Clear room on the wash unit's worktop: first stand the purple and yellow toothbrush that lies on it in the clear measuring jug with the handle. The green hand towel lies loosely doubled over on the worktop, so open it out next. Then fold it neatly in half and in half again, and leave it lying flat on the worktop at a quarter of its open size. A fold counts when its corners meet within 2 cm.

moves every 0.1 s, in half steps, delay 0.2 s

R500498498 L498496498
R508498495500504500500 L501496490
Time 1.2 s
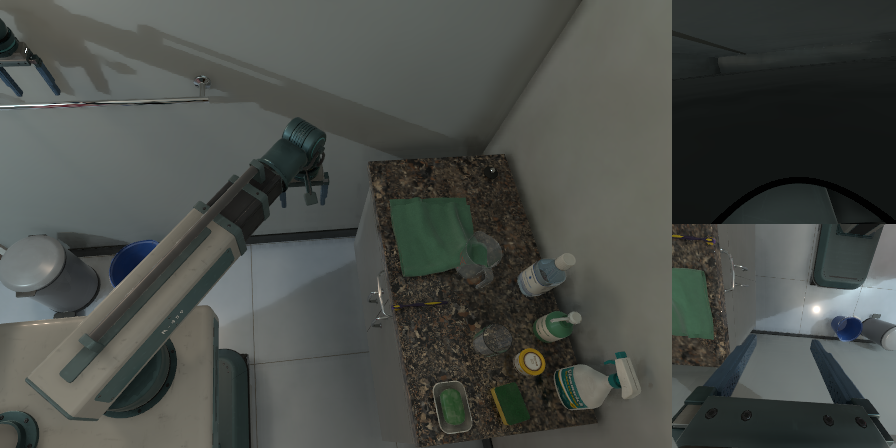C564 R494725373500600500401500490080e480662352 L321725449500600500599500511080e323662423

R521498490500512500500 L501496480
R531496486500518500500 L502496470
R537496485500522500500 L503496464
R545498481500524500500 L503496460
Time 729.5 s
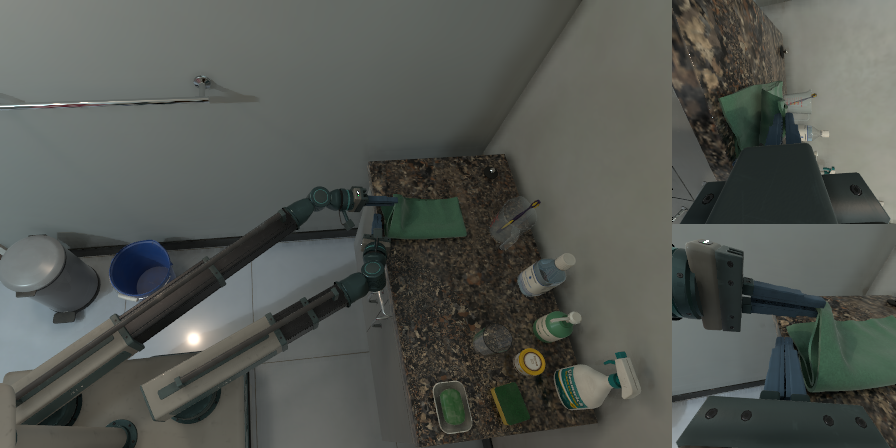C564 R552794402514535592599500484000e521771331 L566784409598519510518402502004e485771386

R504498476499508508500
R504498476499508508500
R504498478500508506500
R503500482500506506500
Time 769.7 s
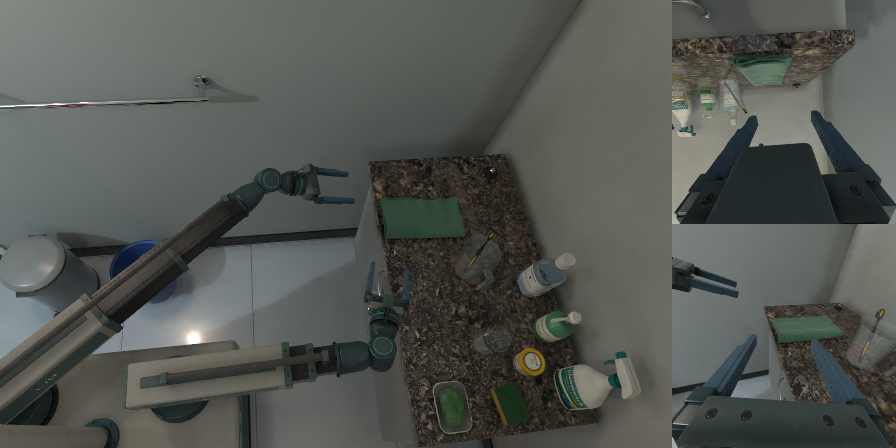C564 R550762348520531593598500479080e515742285 L527764409593534516483501598079e452742380

R488496503 L496498498
L498498498
hold
hold
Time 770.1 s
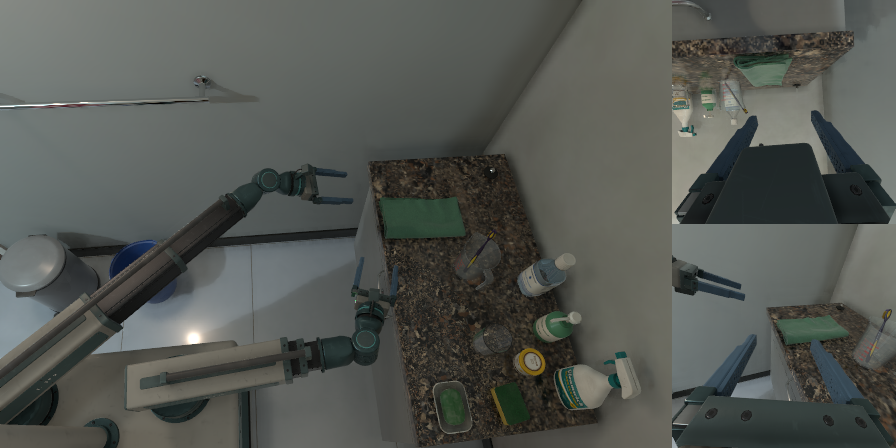C564 R545762350523531592597500476080e506742288 L527764408593534516483501598079e451742380

hold
hold
R498496498
hold
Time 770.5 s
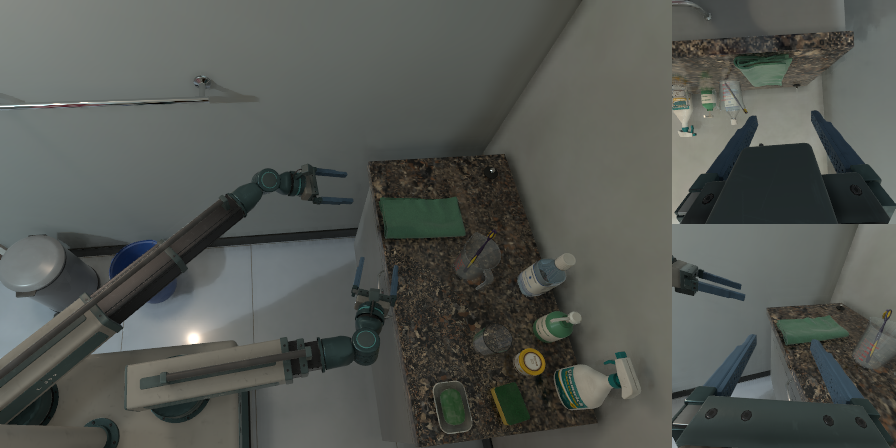C564 R545762350523531593597500476080e506742288 L527764408593534516483501598079e451742380

hold
hold
hold
hold
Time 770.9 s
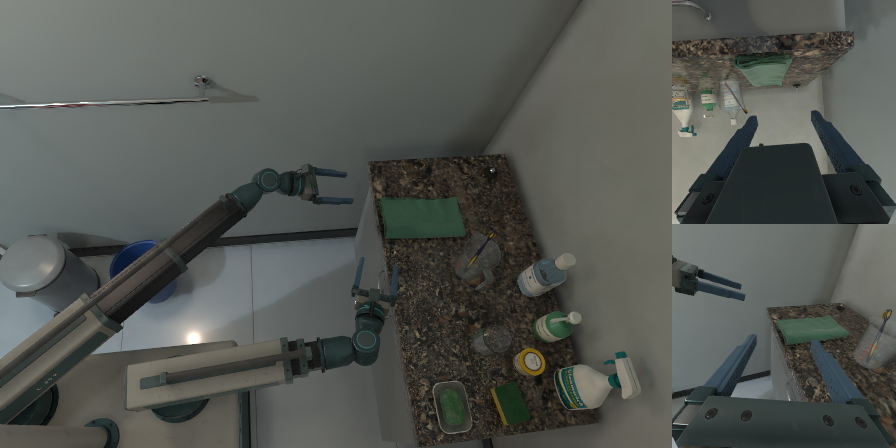C564 R545762350523531593597500476080e506742287 L527764408593534516483501598079e451742380

done
